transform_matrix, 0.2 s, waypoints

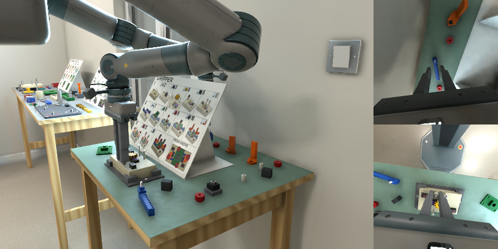R 295 -36 61, 0 0 -100, 0 100 0, 18. L 712 108 67, 0 -1 -100, -92 -39 0, 30. Base. Camera -1 -801 367, 55 80 -25, 83 -56 0
right matrix: -1.000 0.005 -0.003 0.295 0.005 1.000 -0.005 -0.036 0.003 -0.005 -1.000 0.061; gripper: 0.018
left matrix: 0.385 -0.923 -0.001 0.712 -0.923 -0.385 -0.006 0.108 0.005 0.004 -1.000 0.067; gripper: 0.030
base: 0.000 0.000 0.000

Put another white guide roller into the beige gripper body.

right matrix: -1.000 0.005 -0.003 0.295 0.005 1.000 -0.006 -0.036 0.003 -0.006 -1.000 0.083
left matrix: 0.385 -0.923 -0.002 0.712 -0.923 -0.385 -0.006 0.109 0.005 0.004 -1.000 0.067
